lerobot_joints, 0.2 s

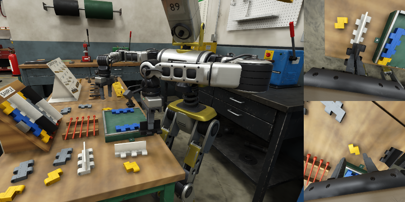R joints 83 84 -84 125 -91 89 -67, 331 -340 96, 0 0 -100, -95 -31 0, 51. L joints 95 40 -93 112 93 -89 46, 400 130 116, 0 1 -100, -43 -90 -1, 4. Torso joints 408. Base. Camera 773 540 412, -64 -69 -34, -74 67 2
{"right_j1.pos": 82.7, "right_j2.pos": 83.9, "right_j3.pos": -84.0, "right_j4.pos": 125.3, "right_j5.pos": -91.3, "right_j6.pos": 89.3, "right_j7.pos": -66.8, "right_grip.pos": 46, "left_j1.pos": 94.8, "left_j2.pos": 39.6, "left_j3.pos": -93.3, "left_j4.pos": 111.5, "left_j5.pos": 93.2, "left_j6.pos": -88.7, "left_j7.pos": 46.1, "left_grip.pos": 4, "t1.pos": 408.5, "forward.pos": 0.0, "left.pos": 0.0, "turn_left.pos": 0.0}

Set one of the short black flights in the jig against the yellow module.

{"right_j1.pos": 82.2, "right_j2.pos": 83.9, "right_j3.pos": -84.4, "right_j4.pos": 125.3, "right_j5.pos": -91.9, "right_j6.pos": 88.5, "right_j7.pos": -66.8, "right_grip.pos": 46, "left_j1.pos": 94.4, "left_j2.pos": 33.1, "left_j3.pos": -93.3, "left_j4.pos": 113.2, "left_j5.pos": 93.0, "left_j6.pos": -87.9, "left_j7.pos": 54.4, "left_grip.pos": 0, "t1.pos": 413.4, "forward.pos": -0.1, "left.pos": 0.0, "turn_left.pos": 0.0}
